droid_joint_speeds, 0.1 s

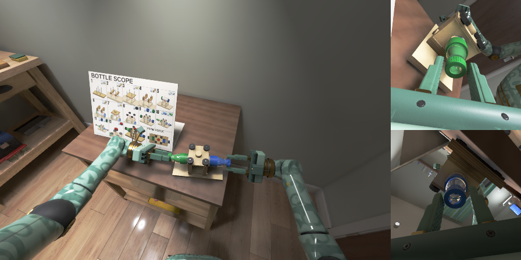R joints 16 12 0 81 129 -101 69, 456 -113 825, 13 99 -7, -64 3 -76, 39. L joints 33 23 -23 61 150 -108 154, 471 128 827, -12 -99 -8, -76 4 65, 38. Torso joints 300. Base. Head 3 48. Camera 160 4 1334, 67 3 -74, 5 -100 0

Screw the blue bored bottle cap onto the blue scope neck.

[0.01, 0.00, 0.00, 0.00, 0.00, 0.01, 0.00, 0.67, 0.02, 0.00, -0.01, -0.01, 0.01, 0.00, 0.03, 0.68, 0.000, 0.000, 0.000, 0.00, 0.00, 0.00]
